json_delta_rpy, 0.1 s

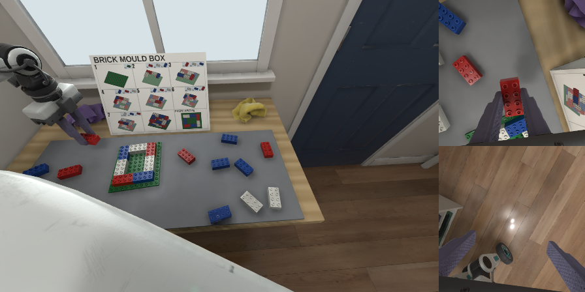R 271 -500 121, 0 0 -100, -71 -71 0, 128. L 328 595 101, 0 1 -100, 97 23 0, 31. Base. Head 22 51. Camera 141 28 531, 58 24 -78, 38 -93 0

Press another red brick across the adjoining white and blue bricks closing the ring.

{"left": {"position": {"x": 9.8, "y": -23.2, "z": -1.2}, "rotation": {"roll": 0.0, "pitch": -0.1, "yaw": 4.1}, "grip": 0.00}}
